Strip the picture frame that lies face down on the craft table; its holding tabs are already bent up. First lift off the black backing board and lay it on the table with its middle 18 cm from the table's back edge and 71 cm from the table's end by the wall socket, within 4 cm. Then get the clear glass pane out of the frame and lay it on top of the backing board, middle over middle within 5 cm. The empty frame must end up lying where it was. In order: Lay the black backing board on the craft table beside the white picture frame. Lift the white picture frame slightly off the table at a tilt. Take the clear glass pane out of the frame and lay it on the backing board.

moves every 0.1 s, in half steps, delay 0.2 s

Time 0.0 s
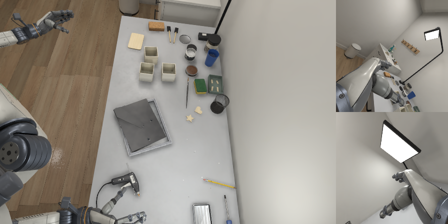C562 R498695260579514559559460430096t515488623i521606624m504606625r487607622l472604602e395660239 L409688459600505501501509400096t515512623i521394624m504394625r487393622l472396602e327667383

hold
Lt507496501i500497499m500499500
Lt537474501i501491496m500491499r500496499
Lt558443487i503475486m500478495r499487495l497496497
Lt549419467i505470479m500461483r497472485l494491493
Lt509413453i504473478m500465479r496470480l490484486
Lt485440464l491484485
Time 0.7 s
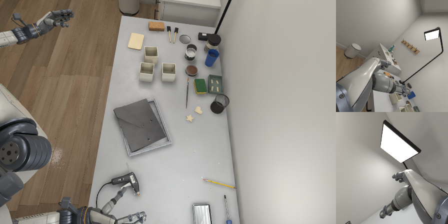C562 R498695260579514559559460430096t515488623i521606624m504606625r487607622l472604602e395660239 L409688459600505501501509400089t553487623i522385620m504383624r487388620l471395602e327667383

Lt480469482m501492491r498490491l494489489
Lt487488493i501495494r499495495
Lt493495498i501495494l499497496
Rm500498500 Li501496496m500499500
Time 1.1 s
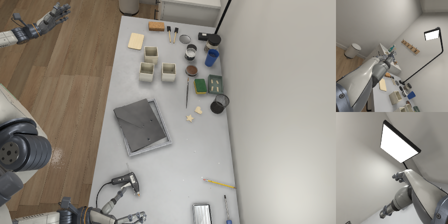C562 R498695260579514559559460430096t515488623i521606624m504606625r487607622l472604602e395660239 L409688459600505501501509400031t563401577i526361602m504348603r483358600l461380589e327667383

Ri498500500m500481499r500489501l500498501
Ri496500500m500456485r500458494l502476507 Lt501500500i500497496
Ri495500500m502445462r502437467l506446496 Lt500500499i500498497
Rm502460457r503450448l507439468 Lt501500500i500500499
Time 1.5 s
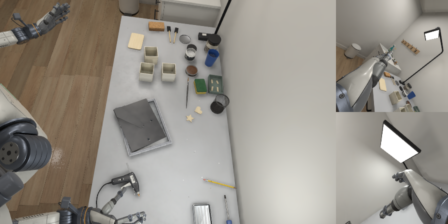C562 R498695260579514559559460430096t515488623i521606624m504600625r487604622l472604603e395660239 L409688459600505501501509400030t556396575i527357598m505346602r483355597l461378587e327667383

Ri498500500m502483470r502478457l505462455 Lt499500500l499498497
Rl501489465 Li500501501
Rm500499494l500500486
Rt500501500i500499500m500500495r500501495l500502494 Lt498499500l500498498
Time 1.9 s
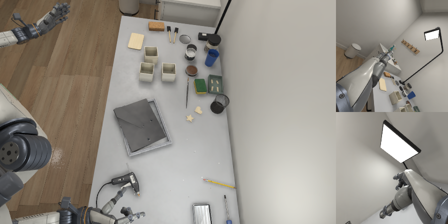C562 R498695260579514559559460430071t515488623i516604624m506544582r490540574l479537576e395660239 L409688459600505501501509400030t558397574i527357596m505346602r483355597l461378587e327667383

R501500516493494500500t500512501i500489501 L504504481508504505500t498499500
R500498540482484502500t500514501i500487501e497500502 L511510450518512512500l500498497
R501496557476478504500t500513499i500485495e494500506 L515516431523518516500l499498498
R500496559473476503500t500511493i500486487e497500502 L515516428525520517500
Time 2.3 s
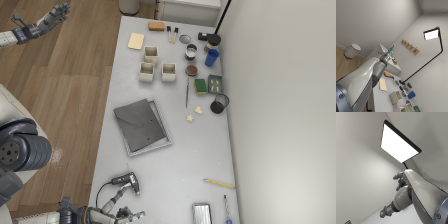C562 R498695262578516560560458432066t515491624i515601625m506543575r490540567l478539560e395660238 L409689457600506500500512401030t555396574i527357597m505346602r483355597l460377586e326668382

R501496561472474504500t500512485i499492490e501498497 L517516427528520518500
R500498559474476505500i500497492e506498494 L517516427526520519500
R500496562473476503500i500498495e510498489 L519516426525520517500l500501501
R500496562473476503500t500501500i501496497l501500499e516498485 L517516427525518517500
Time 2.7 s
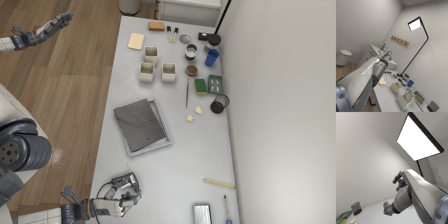C562 R498694275566530568572449453037t515510617i515581614m506544574r490541566l478539560e394660239 L412693442598520489484529406029t555396574i527357597m505346602r483355597l460376584e323667377

R501496564472474504500t500504501i501494498m500500497r500500498l501500498e523498480 L518516424526520519500
R501496564472474504500t500500499i500501500m501500500r500499500l500499500 L518514424526520519500
R501496561473476503500m500500501r500500501 L517516427525520517500
R500496562473476503500i499503500r500500501l500500501 L517516427525520517500
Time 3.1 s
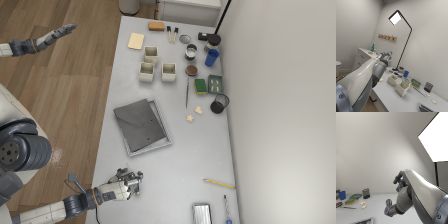C562 R497694289552546572580444478031t515515611i516577610m506544574r490541565l479539559e397660236 L416697425592535482466544417029t555396574i527357597m505346602r483355597l460377585e320666373

R501496564474476505500 L518516424525520517500
R502496563474476505500 L518514424525520517500
R501496564473476503500 L518516424525520517500
R500496567473474503500 L519516423526520519500
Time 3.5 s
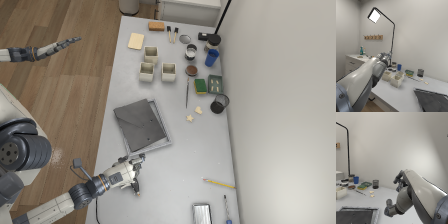C562 R497694302538562569583445504033t515514609i515580610m506544574r490540566l478539560e406662231 L419701408583551478449554433029t555396574i527357597m505346602r483355597l460377585e317663370

R502496565473474503500 L518516424526518519500
R502496565474476505500 L519516423525520517500
R500496567474476505500 L519516423525520517500
R498496568473476503500 L518516424525520517500
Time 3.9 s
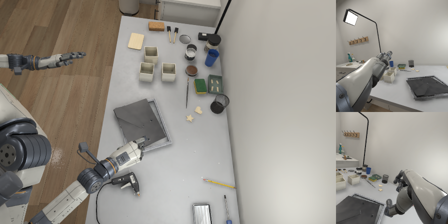C562 R497694316524576561581450531033t515514609i515580610m506544574r490540566l479539560e422666228 L422705392572566478434557452029t555396574i527357597m505346602r483355597l460377585e315661369

R499498565473476503500 L518516424525518517500
R499498565474476505500 L519516423525518517500
R501498564476476504500 L519516426525518517500
R501496561475478502500 L517516430524518515500
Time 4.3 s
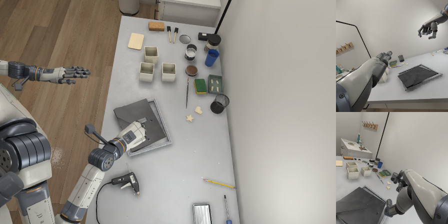C562 R496694330511587547574461554033t515514609i515580610m506544574r490540566l479539560e448671231 L426709375560578483421555474029t555396574i527357597m505346602r483355597l460377585e316660372

R500498559475480502500e580516579 L511512447518514512500
R499498565476476504500e565528596 L506504472509508506500
R498496570474474505500e561520606
R500496569473476503500e556508609 L499500498
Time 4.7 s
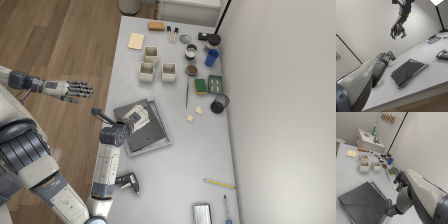C562 R496694342503595530565475572033t515514609i515580610m506544574r490540566l479539560e471672244 L429712361549587491413549493029t555396574i527357597m505346602r483355597l460377585e321663379

R498502568476476504500
R499514560478478502500
R499528546484484501500
R499540524493492500500
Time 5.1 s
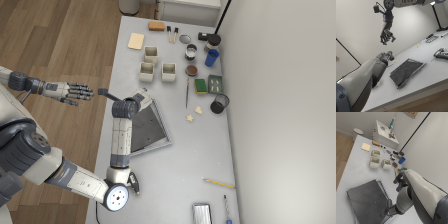C562 R496695356495599511550493586033t515514609i515580610m506544574r490540566l479539560e483674267 L429712360549587492413548495029t555396574i527357597m505346602r483355597l460377585e321663380

R500536507
R500518500
hold
R502500499500500500500
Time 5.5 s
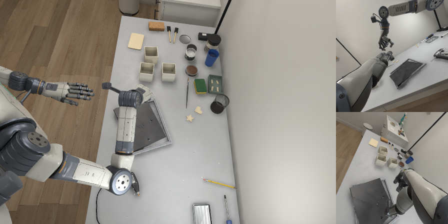C562 R496702362494600502543501590033t515514609i515580610m506544574r490540566l479539560e484676275 L429712360549587491413548495029t555396574i527357597m505346602r483355597l460377585e321663380

hold
hold
R500500500 L500502500
R500508500e500510500 L501508502e504508509
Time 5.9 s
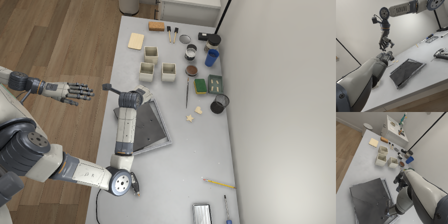C562 R496702362494600502543500590033t515514609i515580610m506544574r490540566l479539560e484676275 L429712360549587491413548495029t555396574i527357597m505346602r483355597l460377585e321663380

R500520500e500522500 L500520500e504518509
R500530500e500532500 L500530500e500530504
R500538500e500540500 L500538500e500540500
R500546500e499544498 L500546500e501546497
